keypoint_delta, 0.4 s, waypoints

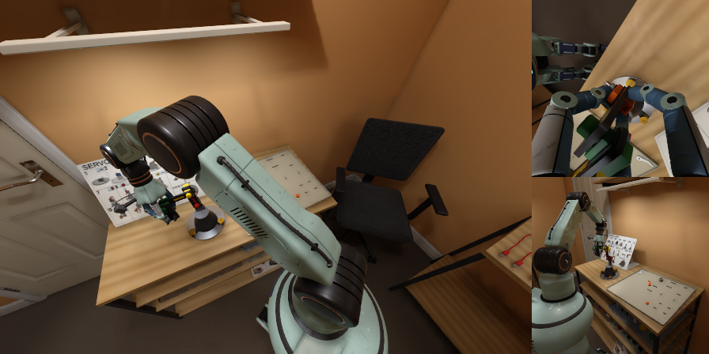R -349 558 315, 19 94 -27, -48 33 81, 19, tips 0 -20 146, 15 10 145, -10 9 145. Base. Head -48 48. Camera 1553, 0 74 67, 100 0 0

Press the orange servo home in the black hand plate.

R500500500493505512508496487t500527484i472481478m523479479 B500500500
